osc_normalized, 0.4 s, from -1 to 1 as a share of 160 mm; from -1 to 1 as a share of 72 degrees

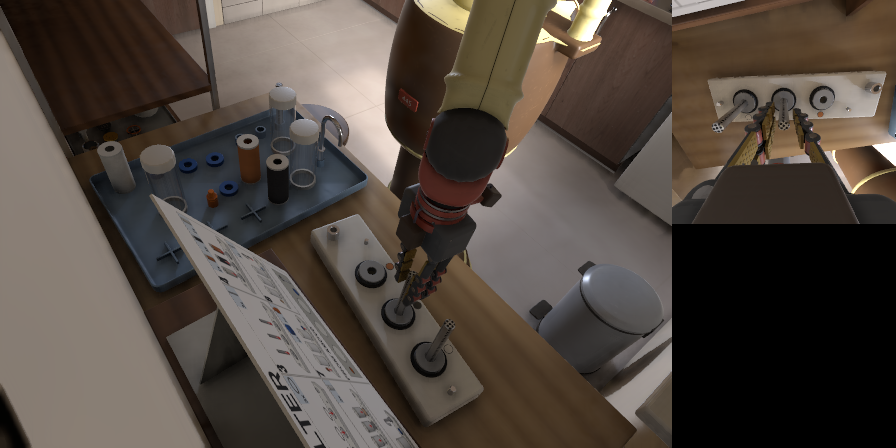R 527 376 145, -1 0 -100, -12 -99 0, 29. Base. Camera 873 583 720, -42 -48 -77, -81 58 8

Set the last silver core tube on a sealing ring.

[-0.020, -0.095, 0.429, 0.000, -0.001, 0.004, 0.57, 0.000, 0.000, 0.000]
